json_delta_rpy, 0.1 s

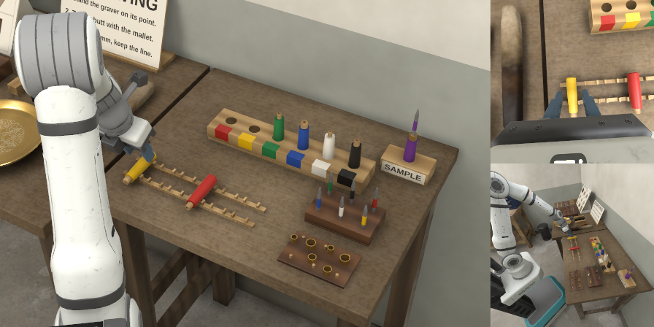R 550 -53 60, 32 -24 -92, -59 -81 0, 37. Base. Camera -566 -135 1039, 73 -8 -68, -12 -99 -1

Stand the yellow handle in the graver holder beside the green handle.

{}
